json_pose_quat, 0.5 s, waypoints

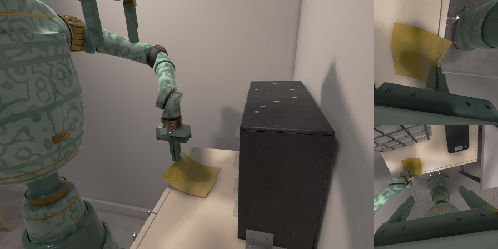R 411 -23 473, 0 0 -100, 0 -100 0, 110. L 417 187 75, 1 0 -100, -99 12 -1, 3. Camera 685 -427 474, -31 87 -38, 95 31 -8
{"right": {"position": [0.411, -0.023, 0.473], "rotation": [0.000, -1.000, 0.000, 0.001], "gripper": 0.110}, "left": {"position": [0.417, 0.187, 0.075], "rotation": [0.004, -0.662, 0.749, -0.004], "gripper": 0.003}}

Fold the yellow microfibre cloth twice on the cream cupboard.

{"left": {"position": [0.414, 0.187, 0.080], "rotation": [0.000, -0.662, 0.749, 0.000], "gripper": 0.000}}
